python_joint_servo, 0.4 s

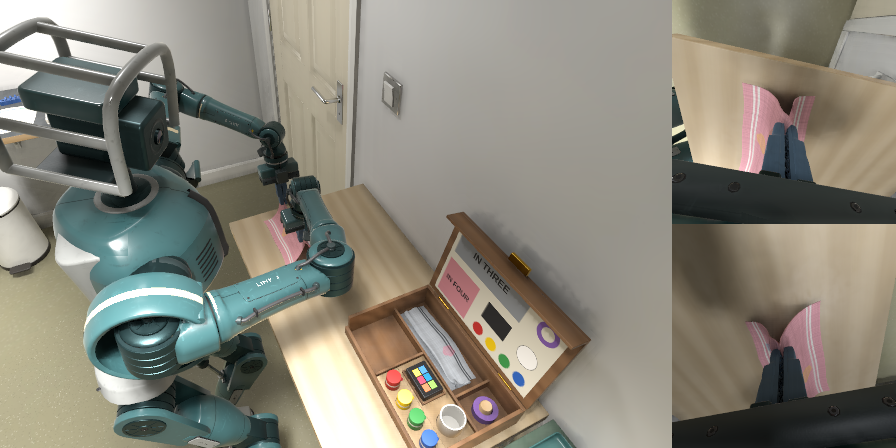R joints 82 -14 -101 75 -93 68 -8, 353 206 79, -3 21 -98, -99 -14 0, 2. L joints 102 91 -122 118 -89 66 -56, 331 374 78, 3 -20 -98, 99 14 0, 2. Torso joints 405. Base. Camera 212 -627 944, 20 69 -70, 96 -27 0
right.servo_j([1.438, -0.249, -1.755, 1.312, -1.627, 1.179, -0.137])
right.gripper.move(0.002)
left.servo_j([1.787, 1.581, -2.127, 2.065, -1.559, 1.153, -0.985])
left.gripper.move(0.002)
torso.move(0.405)
base.move(0.000, 0.000, 0.000)

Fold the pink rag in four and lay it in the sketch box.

right.servo_j([1.505, -0.134, -1.665, 1.225, -1.521, 1.269, -0.383])
right.gripper.move(0.003)
left.servo_j([1.816, 1.324, -2.019, 1.944, -1.434, 1.212, -0.841])
left.gripper.move(0.003)
